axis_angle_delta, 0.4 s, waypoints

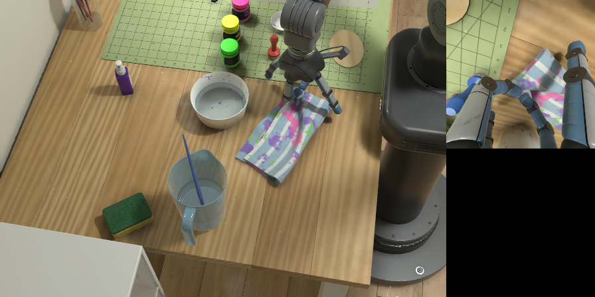R 330 71 33, -3 2 -100, 44 90 0, 1, tips 0 -9 133, 101 0 140, -1 9 133, -89 0 145. Camera 278 918 1226, 15 -48 -86, -98 -19 -6

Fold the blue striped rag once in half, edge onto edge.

position: 0.5 -0.3 -0.5; rotation: 0.52 0.84 -0.13 2.8; gripper: 0.0; thumb: 0.0 0.5 -0.4; index: 0.0 0.0 0.0; middle: 0.1 -0.8 -0.5; ring: 0.0 0.0 0.0
